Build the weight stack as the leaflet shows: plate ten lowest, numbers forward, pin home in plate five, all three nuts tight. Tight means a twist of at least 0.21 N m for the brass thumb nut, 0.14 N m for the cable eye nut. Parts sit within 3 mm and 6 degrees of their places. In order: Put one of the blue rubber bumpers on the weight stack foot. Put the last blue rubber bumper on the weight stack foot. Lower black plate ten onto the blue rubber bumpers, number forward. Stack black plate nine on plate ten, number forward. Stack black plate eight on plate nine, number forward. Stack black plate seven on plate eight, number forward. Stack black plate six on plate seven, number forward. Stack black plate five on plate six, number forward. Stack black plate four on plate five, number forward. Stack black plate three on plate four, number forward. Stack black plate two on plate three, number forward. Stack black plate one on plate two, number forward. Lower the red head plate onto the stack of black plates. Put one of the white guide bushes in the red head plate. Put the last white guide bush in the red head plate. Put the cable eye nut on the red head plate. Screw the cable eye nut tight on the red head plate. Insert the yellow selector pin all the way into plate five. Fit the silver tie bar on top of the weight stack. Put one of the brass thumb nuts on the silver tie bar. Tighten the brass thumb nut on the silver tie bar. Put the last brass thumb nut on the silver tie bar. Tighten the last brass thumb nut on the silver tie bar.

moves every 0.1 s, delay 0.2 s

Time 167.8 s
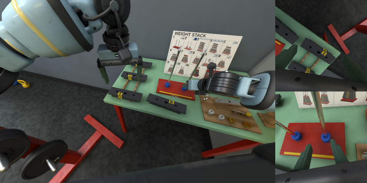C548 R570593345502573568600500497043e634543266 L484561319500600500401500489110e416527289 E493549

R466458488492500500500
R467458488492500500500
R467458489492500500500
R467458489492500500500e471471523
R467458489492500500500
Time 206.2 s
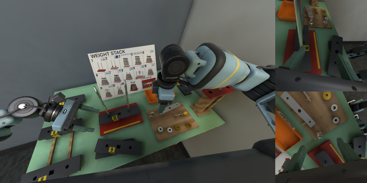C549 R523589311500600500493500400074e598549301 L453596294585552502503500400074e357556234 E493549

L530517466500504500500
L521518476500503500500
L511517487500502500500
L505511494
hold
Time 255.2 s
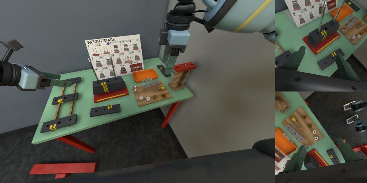C548 R526552329500600500493500400074e594518299 L419567327537571560585500447074e356546233 E493549

L504506506500493500500
L508513513501485500500
L512519517502478499500
L513521518503473499500
L513522517503470500500
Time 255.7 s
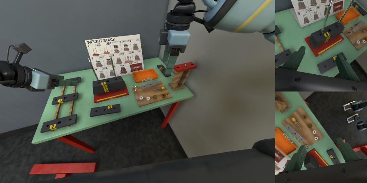C549 R526552329500600500493500400074e594518299 L421571331528570565592500460074e357548236 E493549

L512520515504468500500
L511520513504468500500
L511519512503468500500e535518546
L512519509503468501500e540515546
L513518505503468502500e543505545
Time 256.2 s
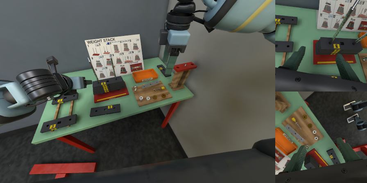C549 R526552329500600500493500400074e594518299 L428582339488566574599500516074e368558256 E493549

L514519502502467502500e545495543
L514517500502468502500e547489540
L515517497502469502500e547480536
L515517494502471502500e549463533
L516515490501470503500e553453529
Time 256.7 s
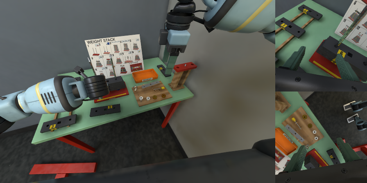C549 R526552329500600500493500400074e594517299 L435592340446562557572500569074e391559279 E493549

L516515486501468503500e560462524
L518516483501468503500e561475517
L520516481501468502500e556487510
L522517480500469502500e554499506
L523521481500471502500e550508502
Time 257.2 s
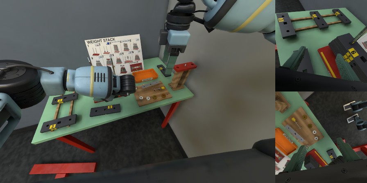C549 R526552329500600500493500400074e594518299 L444601334419556519523500597074e421541293 E493549

L518522485500478502500e538512499
L511520490500487501500e523513498
L504514495499494500500
L501506498
hold
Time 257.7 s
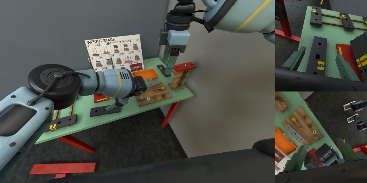C549 R526552330500600500493500400074e594518299 L453611326416553485482500598074e444545294 E493549

hold
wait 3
L499500501
hold
hold
hold
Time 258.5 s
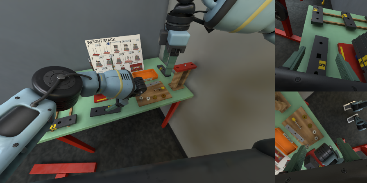C549 R526552330500600500493500400074e594518299 L453612326417553484482500598074e445546294 E493549

L497511499
L494523499
L493528499
L494526499
L495522499
L496516499
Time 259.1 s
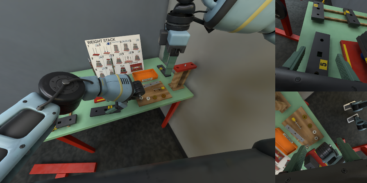C549 R526552330500600500493500400074e594518299 L451620326417553484482501598074e445551294 E493549

L498509499
L499503500
hold
L500500500501500500460
L500500500501500500460
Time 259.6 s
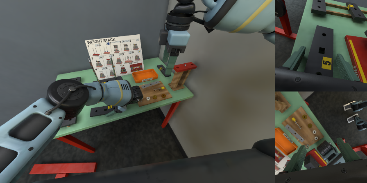C549 R526552330500600500493500400074e594518299 L449627325417553484482500598074e445556293 E493549

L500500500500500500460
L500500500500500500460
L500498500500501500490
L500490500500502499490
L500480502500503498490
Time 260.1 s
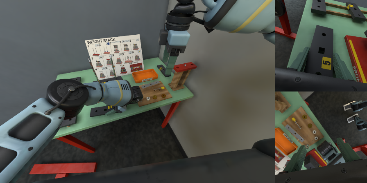C549 R526552330500600500493500400074e594518299 L449627325417553485482500598056e445556293 E493549

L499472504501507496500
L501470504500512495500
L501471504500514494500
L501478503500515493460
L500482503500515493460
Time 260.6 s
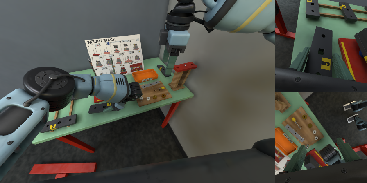C549 R526552330500600500493500400074e594518299 L449617327419559495494500600057e438545295 E493549

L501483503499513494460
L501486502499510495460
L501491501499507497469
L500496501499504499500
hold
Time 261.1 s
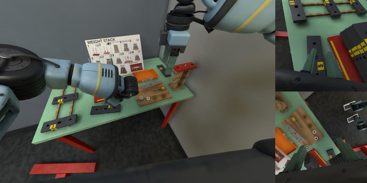C549 R526552330500600500493500400074e594518299 L450607328428568514519499598017e428532294 E493549

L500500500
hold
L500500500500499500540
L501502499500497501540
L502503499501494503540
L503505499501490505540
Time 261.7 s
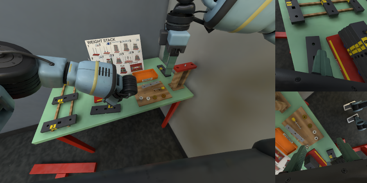C549 R526552330500600500493500400074e594518299 L450606328429569516522500598000e427531293 E493549

L503507498501488506540
L503507497500487507530
L504507497500486507500
L504507497500486506500
L504507497500488506500
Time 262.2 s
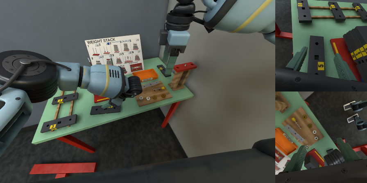C549 R526552330500600500493500400074e594518299 L451609327421562503504500600072e435537295 E493549

L504505497500491505500
L503503498500493503500
L501501499
L501501500500499501500
hold
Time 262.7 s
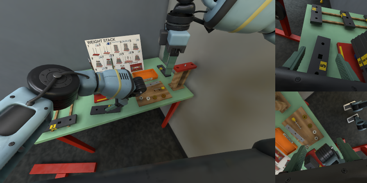C549 R526552330500600500493500400074e594518299 L453612326417554486483500599073e444545294 E493549

L500500500
L499501500500501500500
L496511501500504500500
L493522502499506500500
L492528502499505500500
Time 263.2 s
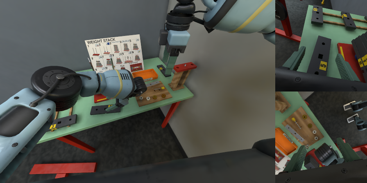C549 R526552330500600500493500400074e594518299 L453612326417553485482500598073e444546294 E493549

L493527501500503500500
L494523500
L495517500
L497509501
hold
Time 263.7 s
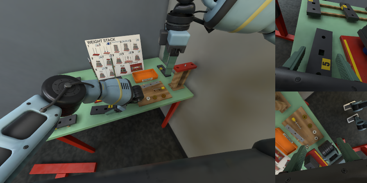C549 R526552330500600500493500400074e594518299 L449625327416553491489500599073e444553294 E493549

hold
L501500500500500499460
L500500500500500499460
L500500500500500500460
L500500500500500500460
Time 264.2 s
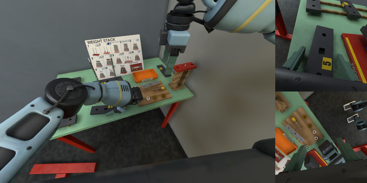C549 R526552330500600500493500400074e594518299 L449627327416553491489500599071e444555293 E493549

L500498499500500500490
L500490500500501500490
L501480501500503499490
L501472503501507497500e489470504
L502469503501511495500
